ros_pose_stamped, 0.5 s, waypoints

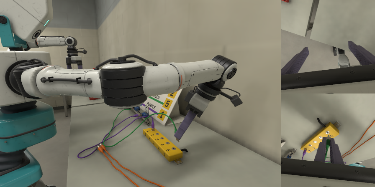R 368 -545 96, -7 43 -90, -99 -17 0, 12. L 428 258 217, 0 0 -100, 0 -100 0, 128. Base. Camera -101 -761 363, 75 62 -23, 63 -77 -2
right_pose: {position: {x: 0.3684, y: -0.5454, z: 0.0955}, orientation: {x: -0.744, y: 0.629, z: 0.172, w: 0.145}}
right_gripper: {position: 0.0121}
left_pose: {position: {x: 0.4275, y: 0.2583, z: 0.2174}, orientation: {x: 1.000, y: 0.001, z: 0.001, w: 0.000}}
left_gripper: {position: 0.1280}
base: {forward: 0.0000, left: 0.0000, turn_left: 0.000}

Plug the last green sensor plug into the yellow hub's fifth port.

right_pose: {position: {x: 0.3688, y: -0.5356, z: 0.0721}, orientation: {x: -0.677, y: 0.653, z: 0.246, w: 0.233}}
right_gripper: {position: 0.0001}
left_pose: {position: {x: 0.4277, y: 0.2581, z: 0.2176}, orientation: {x: 1.000, y: 0.001, z: 0.000, w: 0.000}}
base: {forward: -0.0001, left: 0.0000, turn_left: 0.000}
